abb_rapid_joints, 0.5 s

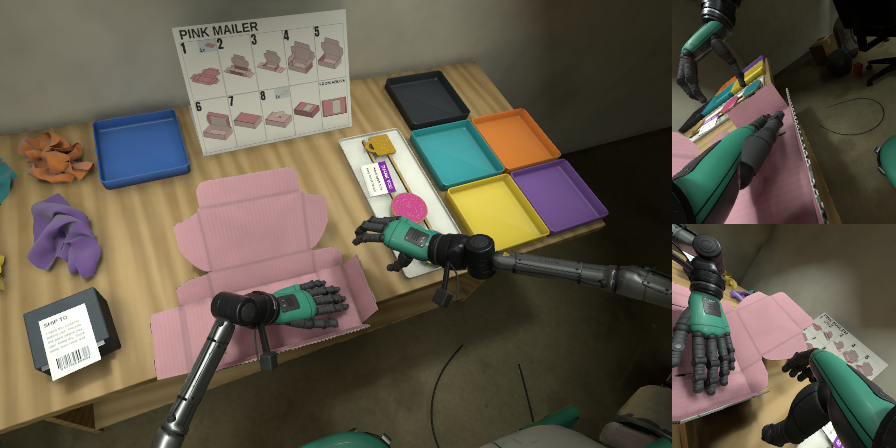R joints 120 71 -144 115 2 -2 82, 495 -208 903, 29 24 -93, 71 60 37, 78, tips 15 0 124, 21 93 125, 4 93 125, -13 93 122, -28 95 107. L joints 32 19 -43 90 65 -67 -47, 428 -35 786, -5 -13 -99, -11 99 -13, 27, tips 55 -104 74, 26 -143 97, 4 -148 108, -17 -144 98, -40 -122 86. Torso joints 273. Base. Camera 182 103 1654, 45 -29 -84, -35 -93 13
T_ROB_R: MoveAbsJ [119.9,71.4,-144.0,115.1,2.4,-1.5,82.1], vmax, fine, tool0;
T_ROB_R: g_MoveTo 78.3;
T_ROB_R: Set_thumb [15.0,0.0,124.2];
T_ROB_R: Set_index [21.1,93.1,125.4];
T_ROB_R: Set_middle [4.0,93.4,125.2];
T_ROB_R: Set_ring [-12.6,93.5,121.7];
T_ROB_R: Set_little [-28.0,94.9,107.1];
T_ROB_L: MoveAbsJ [31.9,19.2,-43.2,89.9,65.3,-67.5,-46.8], vmax, fine, tool0;
T_ROB_L: g_MoveTo 26.8;
T_ROB_L: Set_thumb [55.1,-103.8,74.1];
T_ROB_L: Set_index [26.4,-143.4,97.1];
T_ROB_L: Set_middle [4.4,-147.9,107.5];
T_ROB_L: Set_ring [-17.2,-144.4,97.6];
T_ROB_L: Set_little [-39.8,-122.4,85.5];
Set_torso [272.9];
Set_base [0.0,0.0,0.0];

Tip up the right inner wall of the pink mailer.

T_ROB_R: g_MoveTo 78.5;
T_ROB_R: Set_thumb [15.6,0.4,124.7];
T_ROB_R: Set_index [21.1,93.2,125.4];
T_ROB_R: Set_middle [4.1,93.6,125.2];
T_ROB_R: Set_ring [-12.6,93.6,121.7];
T_ROB_R: Set_little [-28.1,95.0,107.1];
T_ROB_L: MoveAbsJ [32.2,17.6,-44.4,89.7,63.6,-67.1,-45.2], vmax, fine, tool0;
T_ROB_L: g_MoveTo 29.2;
T_ROB_L: Set_thumb [54.8,-103.9,74.3];
T_ROB_L: Set_index [26.4,-143.0,97.5];
T_ROB_L: Set_middle [4.6,-153.6,102.0];
T_ROB_L: Set_ring [-17.2,-144.1,97.9];
T_ROB_L: Set_little [-39.8,-122.5,85.4];
